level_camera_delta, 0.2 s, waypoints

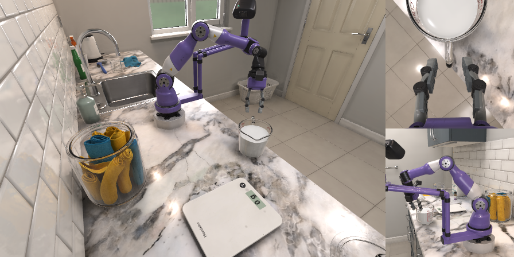R 224 369 642, -8 89 -45, -98 0 18, 35. Camera 498, -2 58 82, 100 3 0

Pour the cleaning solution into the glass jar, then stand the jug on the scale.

R500501499500500500493
